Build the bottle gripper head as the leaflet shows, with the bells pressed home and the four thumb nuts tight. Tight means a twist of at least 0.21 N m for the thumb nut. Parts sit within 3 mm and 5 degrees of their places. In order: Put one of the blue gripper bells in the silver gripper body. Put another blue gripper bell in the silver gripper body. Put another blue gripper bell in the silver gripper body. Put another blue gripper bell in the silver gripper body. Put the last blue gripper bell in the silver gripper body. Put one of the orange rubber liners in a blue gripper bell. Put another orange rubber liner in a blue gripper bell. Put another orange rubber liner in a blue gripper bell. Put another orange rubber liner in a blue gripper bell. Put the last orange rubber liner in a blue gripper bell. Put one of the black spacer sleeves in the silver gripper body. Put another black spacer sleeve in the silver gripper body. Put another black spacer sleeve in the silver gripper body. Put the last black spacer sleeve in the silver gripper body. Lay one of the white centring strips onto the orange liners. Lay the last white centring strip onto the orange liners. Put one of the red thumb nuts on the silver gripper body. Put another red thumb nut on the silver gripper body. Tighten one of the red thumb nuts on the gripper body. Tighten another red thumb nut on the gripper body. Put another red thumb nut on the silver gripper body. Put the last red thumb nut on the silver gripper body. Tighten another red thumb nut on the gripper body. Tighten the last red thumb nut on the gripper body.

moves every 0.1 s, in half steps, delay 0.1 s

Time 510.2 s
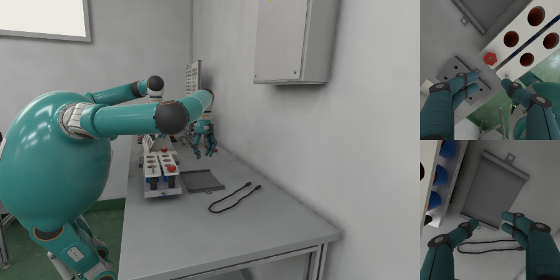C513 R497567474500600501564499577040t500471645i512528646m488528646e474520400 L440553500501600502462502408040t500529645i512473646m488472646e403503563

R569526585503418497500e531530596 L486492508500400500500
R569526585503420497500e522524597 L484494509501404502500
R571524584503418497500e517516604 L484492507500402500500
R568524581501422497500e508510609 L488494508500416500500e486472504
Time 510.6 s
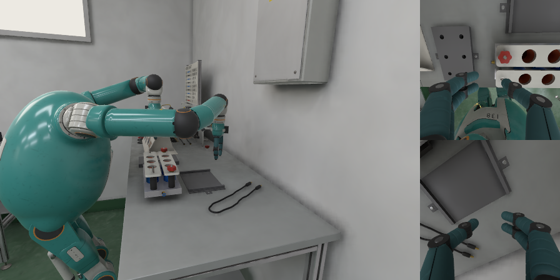C513 R512573493499600502507498600040t500471645i512528646m488528646e481527422 L437552502498600503535503406040t500529645i512473646m488472646e400498564

R562520573501430497500e499502604 L495498504501458502500
R557516568504436498500 L498498501500488500500
R550518556504446498500
R544514548503454497500
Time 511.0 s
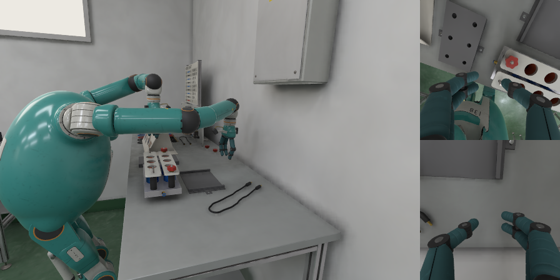C513 R525578509496600502457496590040t500471645i512528646m488528646e481528447 L436552503497600502560503420040t500529645i512473646m488472646e398494565

R532508532501468497500
R516502515501484497500
hold
hold
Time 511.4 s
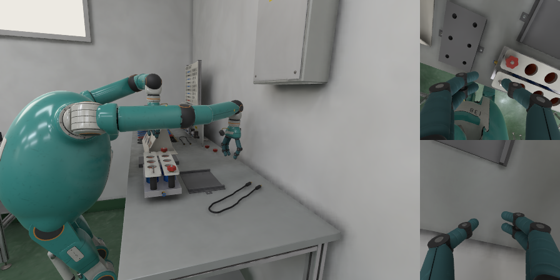C513 R529579515497600502439496579040t500471645i512528646m488528646e476527464 L436552503497600502560503420040t500529645i512473646m488472646e398494565

hold
hold
R500500500
B502500507
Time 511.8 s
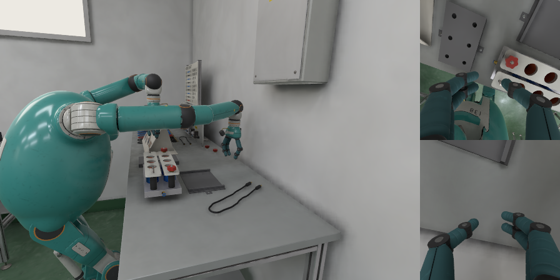C513 R530579515497600503439496579040t500471645i512528646m488528646e476527463 L436552503497600502560503420040t500529645i512473646m488472646e398494565

B505499521
B509498537
B512498550
B515498560
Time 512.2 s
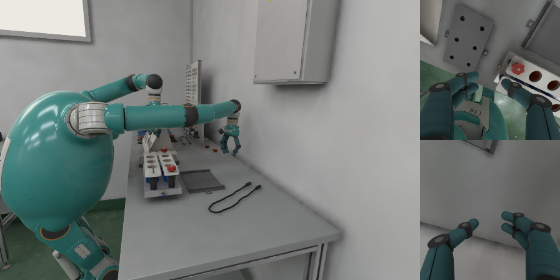C513 R528579529497600503433496574040t500471645i512528646m488528646e478527471 L436551510497600502566503425040t500529645i512473646m488472646e395494568

B516498566
B517498569
L500500500 B516498568
B515498563
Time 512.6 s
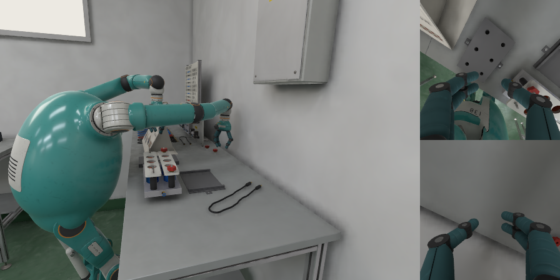C513 R520579567497600502420496559040t500471645i512528646m488528646e483527499 L433552530497600501580503440040t500529645i512473646m488472646e381494578

B513498553
B510498542
B507499527
B503500512
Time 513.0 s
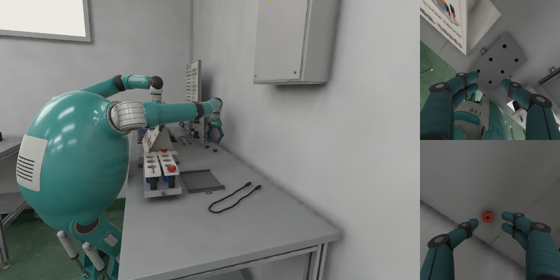C513 R508579595496600501411496546040t500471645i512528646m488528646e481527525 L428552544497600500589503454040t500529645i512473646m488472646e368494584

hold
hold
hold
hold
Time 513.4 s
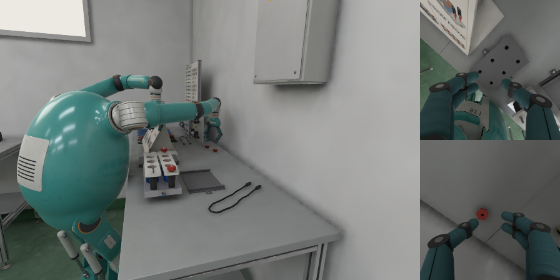C513 R507579595497600501411496546040t500471645i512528646m488528646e481527526 L428551544497600501589503454040t500529645i512473646m488472646e367494584

hold
hold
hold
R510520498
R520542498
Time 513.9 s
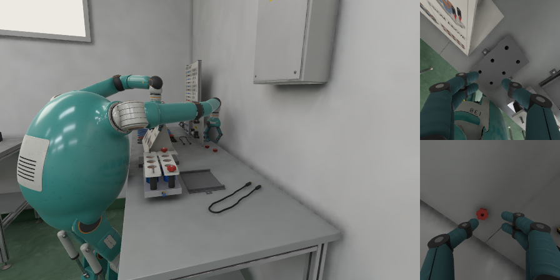C513 R507579595496600501411496545040t500471645i512528646m488528646e481527526 L428552544497600501589503454040t500529645i512473646m488472646e367494584

R522550496
R520546498
R512536498
R504524500
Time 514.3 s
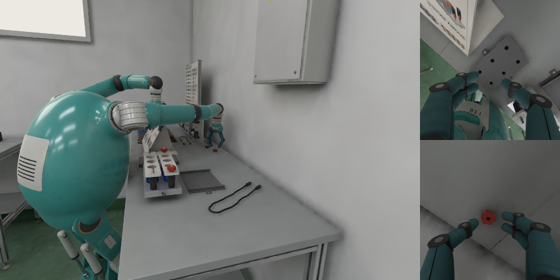C513 R512590595496600501411496545040t500471645i512528646m488528646e477531529 L428552544497600501589503454040t500529645i512473646m488472646e367494584

R502518500
R500518500t500503500i500497500m500497500
R500512500t500511500i500489500m500489500
R500504500500502500500i500489500
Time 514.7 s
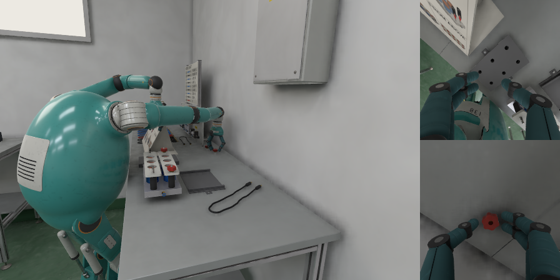C513 R512594595496600501411496545039t500472645i512527646m488527646e477533529 L428552544497600501589503454040t500529645i512473646m488472646e367494584

Rt500501500i500499500m500499500
R500500500500498500500t500505498i500496499m500496499
Rt500511495i500493497m500492497
Rt500515495i500489497m500489497
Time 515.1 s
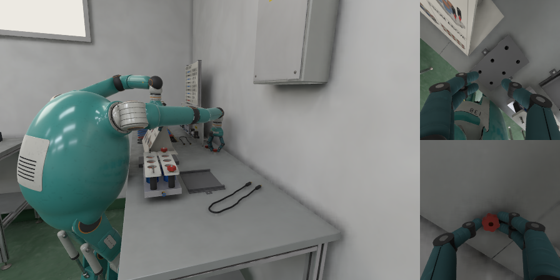C513 R512594595496600501411496546026t500478645i512521646m488521646e477533529 L428552544497600501589503454040t500529645i512473646m488472646e367494584

Ri500490497
Ri500489497m500489497
R498496500t500514495i500488496m500488496
R492476498500490500500m500487496
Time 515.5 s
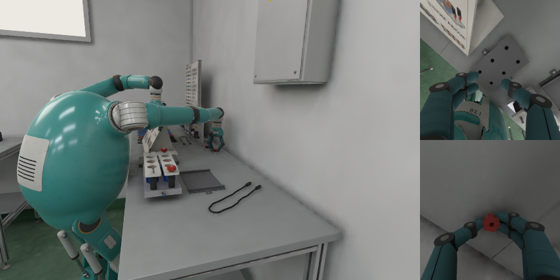C513 R512594595496600501411496545022t500481644i512519646m488520646e477533530 L428552544497600501589503454040t500529645i512473646m488472646e367494584

R484456496500474500500i500488496
R468452493502448500500t500515494
R452460489502426500500
R446468487500418500500e531490469
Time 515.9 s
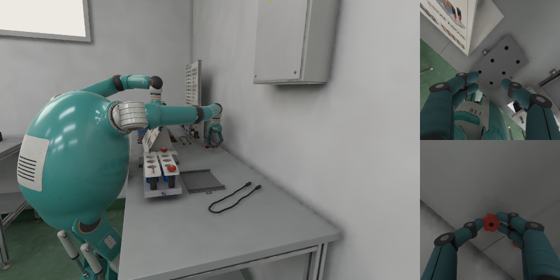C513 R508587594496600501403496525022t500481644i512519646m488519646e483531524 L428551544497600501589503454040t500529645i512473646m488472646e367494584

R442472487500414502500
R442472489500414502500
R444472487500416500500
R448474489500422500500
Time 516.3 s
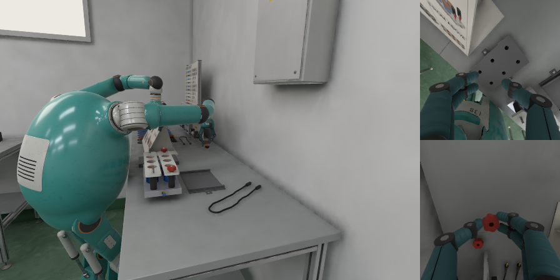C513 R494579591497600498411496454022t500481644i512519646m488519646e489529517 L428552544497600500589503454040t500529645i512473646m488472646e367494584

R454480491500432502500
R474488495500460502500
R492496498
hold
